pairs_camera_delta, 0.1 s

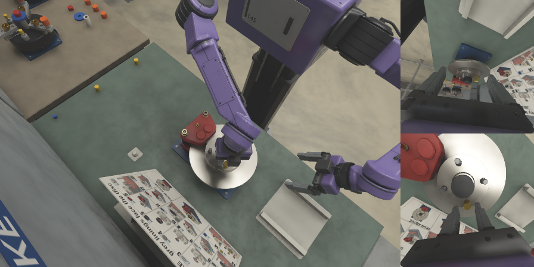R 86 85 764, -5 44 90, 100 1 5, 36. L 287 111 728, -59 3 81, -51 76 -40, 94. Base. Camera 888, 5 -44 -90

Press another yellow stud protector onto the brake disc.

R: position x=-2 y=-4 z=-3 | L: position x=+0 y=+0 z=+0 | base forward=+0 left=+0 turn_left=+0.0
